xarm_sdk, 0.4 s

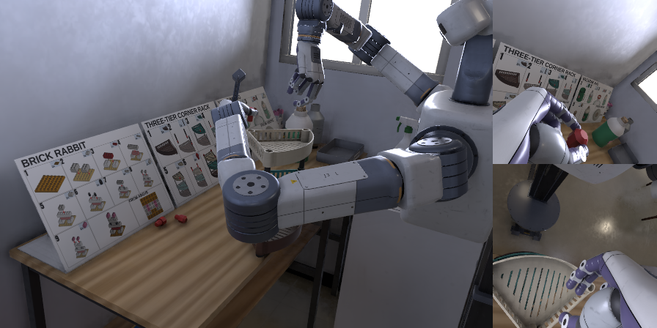R 451 -9 431, 53 -8 -85, -75 42 -51, 30, tips 15 24 124, 24 69 125, 6 70 125, -10 40 66, -22 39 60. L 584 -8 366, -20 -95 -22, -98 20 3, 9, tips 14 -29 124, 16 -62 126, 7 -45 63, -10 -43 56, -22 -42 51. Camera 32 1022 659, 44 -82 -36, -87 -49 6
right.set_servo_cartesian([450.6, -8.7, 430.7, -148.9, 9.0, -113.5])
right.set_gripper_position(269)
right.move_thumb(14.9, 24.1, 124.4)
right.move_index(24.0, 69.4, 125.4)
right.move_middle(5.9, 69.6, 125.3)
right.move_ring(-10.1, 40.2, 66.2)
right.move_little(-21.5, 38.6, 60.0)
left.set_servo_cartesian([584.1, -7.5, 365.8, 173.3, -77.0, -95.1])
left.set_gripper_position(80)
left.move_thumb(13.9, -29.4, 124.0)
left.move_index(15.6, -62.1, 125.5)
left.move_middle(6.5, -44.8, 62.5)
left.move_ring(-10.4, -42.6, 56.0)
left.move_little(-21.8, -41.9, 51.2)

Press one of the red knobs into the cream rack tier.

right.set_servo_cartesian([450.9, -8.6, 430.5, -148.9, 9.0, -113.5])
right.set_gripper_position(270)
right.move_thumb(14.9, 24.2, 124.4)
right.move_middle(5.9, 70.4, 125.5)
right.move_ring(-10.2, 40.4, 66.5)
right.move_little(-21.3, 38.6, 60.1)
left.set_servo_cartesian([580.5, -9.4, 347.7, 172.2, -78.6, -94.5])
left.set_gripper_position(0)
left.move_thumb(16.3, -42.1, 121.0)
left.move_index(17.2, -49.1, 121.5)
left.move_middle(6.1, -45.5, 63.4)
left.move_ring(-10.4, -43.6, 55.0)
left.move_little(-21.8, -41.9, 50.2)
